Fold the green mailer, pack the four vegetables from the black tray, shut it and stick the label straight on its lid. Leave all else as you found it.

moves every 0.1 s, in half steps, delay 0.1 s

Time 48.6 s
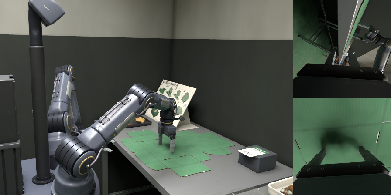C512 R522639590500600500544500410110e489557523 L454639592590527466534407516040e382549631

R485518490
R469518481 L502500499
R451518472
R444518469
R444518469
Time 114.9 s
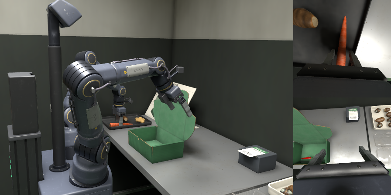C512 R532572527551581529549500413110e448530453 L453638677500600500550500413046e411529634

L500498500500500500497
hold
L499498498500500500497
hold
L497498499502500499497
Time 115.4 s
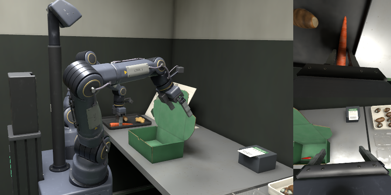C512 R532572527551581529549500413110e448530453 L453638678500600500550500413038e411529634

hold
L499498498500500500497
hold
L499500498500500500497
hold
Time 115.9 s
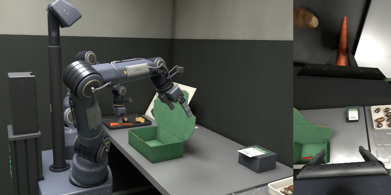C512 R532572527551581529549500413110e448530453 L453638677500600500550500413029e411529634

L497498499500500500497
hold
L500498500499500498497
hold
L497498499500500500497
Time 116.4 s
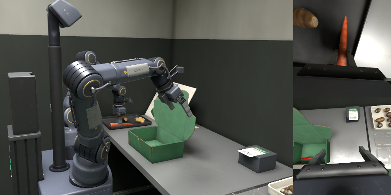C512 R532572527551581529549500413110e448530453 L453638678501600500550499413026e411529634

L497498499
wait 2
L499474498
L500446496500496500500
L508420482500486500500
L518410463500474500500
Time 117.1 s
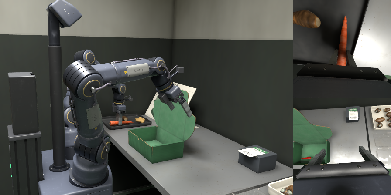C512 R532572527551581529549500413110e448530453 L453630677501600500552500415026e407526630

L532420434500454500500
L543448412500438500500
L553462393500428500500
L556470390500430500500
L558478386498436501500
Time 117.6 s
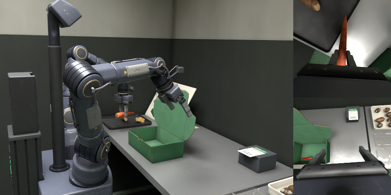C512 R532572527551581529549500413110e448530453 L463615658501600501584500446026e402521622

L559486383498444501500
L560492380499452498500
L556496382499460498500
L557498384499464498500
L559498383499466498500
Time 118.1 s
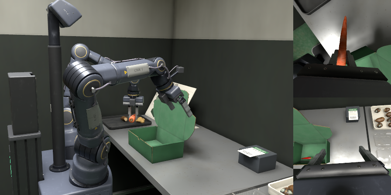C512 R532572526551581529549500413110e448530453 L481611623500600501600500496026e411520614

L561498382499466498500
L561498382500466500500
L561498382498466501500
L559498383497466499500
L557504391499468498500
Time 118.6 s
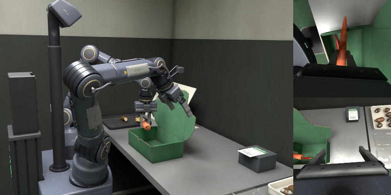C512 R532572526551581529549500413110e448530453 L498611591499600501596501528026e429522601

L552516399499470498500
L536544428499478498500
L519568464499488498500
L507582487
L500586500
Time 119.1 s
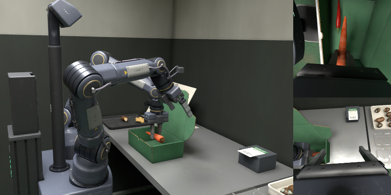C512 R532572526551581529549500413110e448530453 L509623571499600501589500546026e443528590

L497574504
L495556503e526518502
L496528502
hold
L498498501
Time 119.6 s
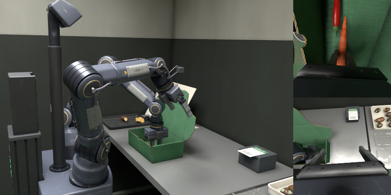C512 R532572526551581529549500413110e448530453 L508638572500600500589500546026e448532589

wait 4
L497498504
hold
hold
hold
L498498501500500500514
hold
hold
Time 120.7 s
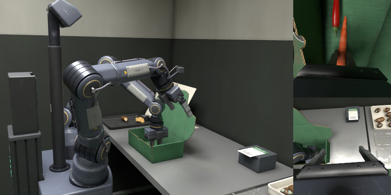C512 R532572526551581529549500413110e448530453 L508638572500600500589500546026e448532589

hold
hold
hold
L497484499
L497458499
L498426501
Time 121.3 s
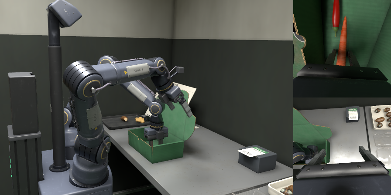C512 R532572526551581529549500413110e448530453 L508635572500600500589500546040e446530590

L498400501
L488396520
L470416553
L455444584
L442478602
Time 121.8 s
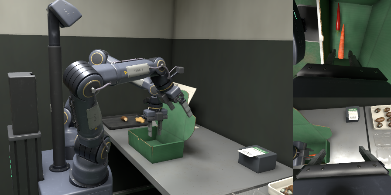C512 R532572526551581529549500413110e448530453 L505612579500600500589500546040e432523597

L438498612
L440500611
L438500612500498500540
L436500612500498500540
L440498611501500502540
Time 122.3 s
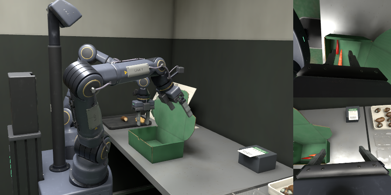C512 R532572526551581529549500413110e448530453 L488611610500600500588500547040e415519610

L440498611503500501540
L443500616502500499534
L449502619
L463504623
L481506620
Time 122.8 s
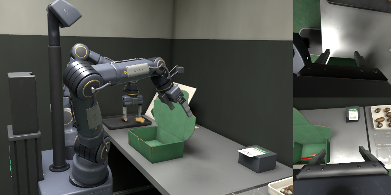C512 R532572526551581529549500413110e448530453 L474611641501600500588499547081e407520617

L498508625501498502500
L515510624
L525512621
L530512621
L529512619
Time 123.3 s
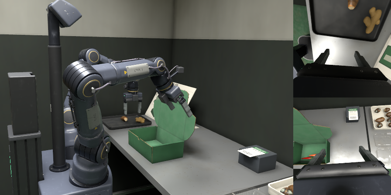C512 R532572526551581529549500413110e448530453 L476614672500600500588500547083e420526625

L526512618
L526512609
L522510590
L517506559
L509502529
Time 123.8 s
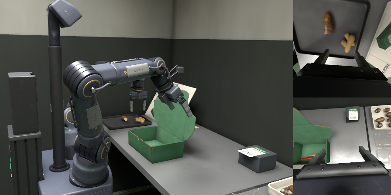C512 R532572527551581529549500413110e448530453 L483617702499600500588501547083e435544642

L503500510
hold
hold
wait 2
L499498498
L500498496
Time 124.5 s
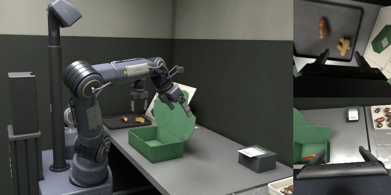C512 R532572527551581529549500413110e448530453 L484618707500600500588500547083e437548644

hold
hold
hold
L504528500500504500497
L509554500500508500500
L508560498
